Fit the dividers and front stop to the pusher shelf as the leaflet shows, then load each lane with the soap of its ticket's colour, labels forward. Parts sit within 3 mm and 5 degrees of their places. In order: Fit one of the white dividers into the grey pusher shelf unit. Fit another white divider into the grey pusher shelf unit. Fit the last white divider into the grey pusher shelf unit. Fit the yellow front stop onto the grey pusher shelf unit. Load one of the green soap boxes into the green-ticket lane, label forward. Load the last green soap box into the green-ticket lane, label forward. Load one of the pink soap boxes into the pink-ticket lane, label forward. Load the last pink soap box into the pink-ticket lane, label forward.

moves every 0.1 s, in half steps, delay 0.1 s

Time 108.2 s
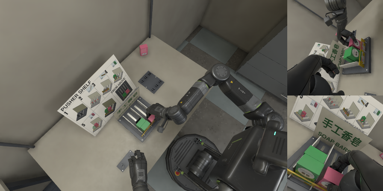C568 R518725301491599489424500565024t514525624i524564625m505564624r490543556l478542551e600675345 L497701242471590531489530405039t515481624i524426625m506426625r490460566l479461560e538668134

hold
hold
R502504502t502520494i499491497m500492497
R504506502t500501500i500500501m500499500
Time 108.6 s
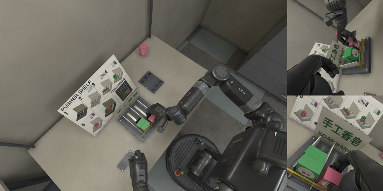C568 R518725301491599490424500565024t514525624i524564625m506564624r490543556l478542551e600675345 L497701242471590531489530405039t515481624i524426625m506426625r490460566l479461560e538668134

Rt500499500i500501500m500501500
R502498502t500499500i500502500m500502500
R502474502t500500499i500503499m500504500
R504448508498502500500t500499500i500503500m500505501
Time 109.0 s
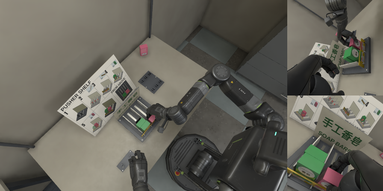C568 R518725301491599490424500565029t514522625i524566625m506564624r490543556l478542551e600675345 L497701242471590531489530405039t515481624i524426625m506426625r490460566l479461560e538668134

R514430532498506502500t501494499i500508500m500511501r500499504l500499503
R526432562498512504500t501491500i500512500m500512501
R536446590498518506500t501493500r500498507l501498506e560476542
R540462604496520508500i500506500l500499504
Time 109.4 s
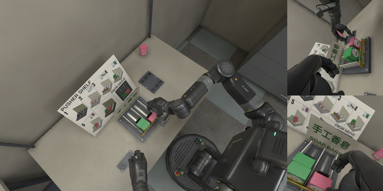C568 R521713308489599489427499569046t515516624i524576625m506577625r490542559l478541553e604670348 L497701242471590532489530405039t515481624i524426625m506426625r490460566l479461560e538668134

R543476612496522508500r500500504l500500503
R543488612496522508500r500500502l500500502
R545494614496522508500r500500502e578512542
R545498612496522508500t500501500e576510536
